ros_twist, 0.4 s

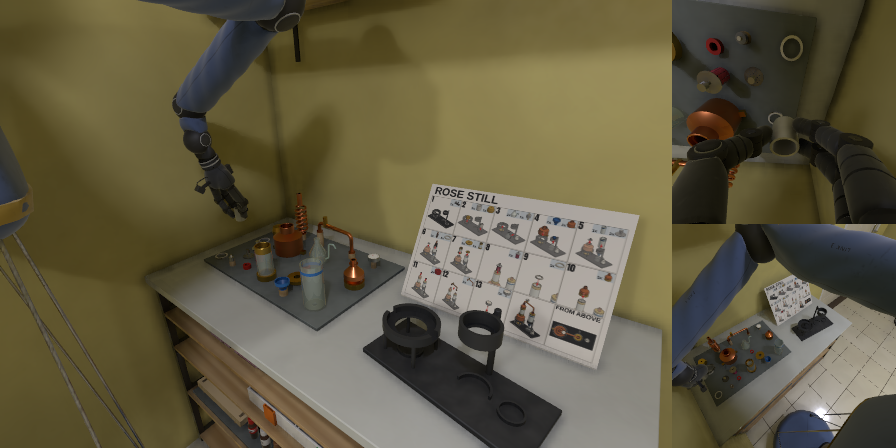R 701 229 145, 35 1 -94, -1 100 0, 25, tips 0 -26 176, 15 20 177, -15 25 178. Base. Camera 102 -747 535, 68 62 -38, 65 -75 -5

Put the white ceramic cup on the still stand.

twist: {linear: {x: -0.036, y: -0.116, z: 0.089}, angular: {x: 0.00, y: 0.00, z: 0.03}}
gripper: {position: 0.010}
thumb: {thumb_x: 0.000, thumb_y: 0.000, thumb_z: 0.000}
index: {index_x: 0.000, index_y: 0.000, index_z: 0.000}
middle: {middle_x: 0.000, middle_y: 0.000, middle_z: 0.000}
cmd_vel: {linear: {x: 0.000, y: 0.000}, angular: {z: 0.000}}
